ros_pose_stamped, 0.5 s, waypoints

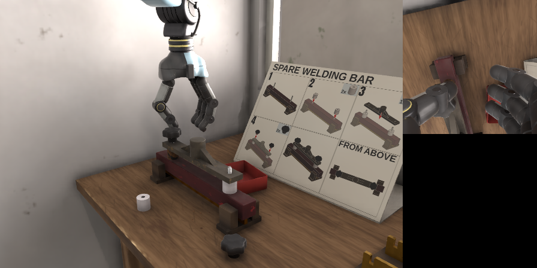R 830 -429 145, 0 0 -100, 28 -96 0, 44, tips 0 -30 174, 30 37 178, 0 37 178, -30 36 178. Camera -70 -401 426, 94 -7 -33, -9 -100 -3
pose: {position: {x: 0.8300, y: -0.4294, z: 0.1448}, orientation: {x: 0.990, y: 0.139, z: 0.001, w: 0.001}}
gripper: {position: 0.0437}
thumb: {thumb_x: 0.0000, thumb_y: -0.0304, thumb_z: 0.1743}
index: {index_x: 0.0303, index_y: 0.0367, index_z: 0.1779}
middle: {middle_x: 0.0000, middle_y: 0.0365, middle_z: 0.1783}
ring: {ring_x: -0.0303, ring_y: 0.0363, ring_z: 0.1780}

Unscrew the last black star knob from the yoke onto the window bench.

pose: {position: {x: 0.7940, y: -0.3962, z: 0.1454}, orientation: {x: 0.980, y: -0.198, z: 0.000, w: 0.001}}
gripper: {position: 0.0547}
thumb: {thumb_x: 0.0000, thumb_y: -0.0413, thumb_z: 0.1767}
index: {index_x: 0.0303, index_y: 0.0368, index_z: 0.1778}
middle: {middle_x: 0.0000, middle_y: 0.0368, middle_z: 0.1779}
ring: {ring_x: -0.0303, ring_y: 0.0360, ring_z: 0.1780}
